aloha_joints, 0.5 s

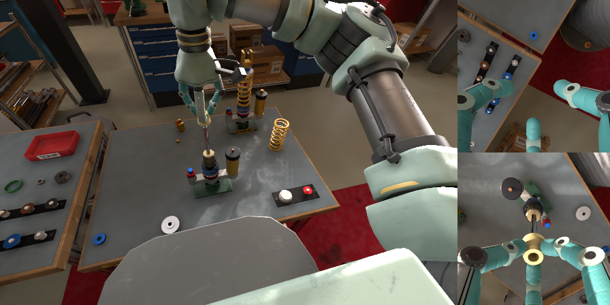R joints 102 18 -78 94 -125 131 101, 473 -41 1074, 0 0 -100, -34 94 0, 21, tips 0 -18 146, 15 9 146, -17 10 146. L joints 145 71 -113 118 -113 137 -124, 334 379 1130, 0 0 -100, -49 -87 0, 52, tips 0 34 147, 29 -17 147, -29 -17 146. Torso joints 330. Base. Head -13 50. Camera 100 -16 1364, 62 -15 -77, -23 -97 0
[2.526, 1.239, -1.971, 2.054, -1.976, 2.396, -2.161, 0.36, 0.000, 0.034, 0.147, 0.029, -0.017, 0.147, -0.029, -0.017, 0.146, 1.782, 0.309, -1.369, 1.636, -2.179, 2.288, 1.766, 0.15, 0.000, -0.018, 0.146, 0.015, 0.009, 0.146, -0.017, 0.010, 0.146, 0.330, 0.000, 0.000, 0.000, -0.231, 0.872]

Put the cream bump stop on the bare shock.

[2.524, 1.240, -1.971, 2.056, -1.976, 2.394, -2.160, 0.36, 0.000, 0.034, 0.147, 0.029, -0.017, 0.147, -0.029, -0.017, 0.146, 1.735, 0.309, -1.347, 1.659, -2.229, 2.303, 1.771, 0.04, 0.000, -0.010, 0.143, 0.005, 0.005, 0.141, -0.006, 0.003, 0.141, 0.330, 0.000, 0.000, 0.000, -0.231, 0.872]
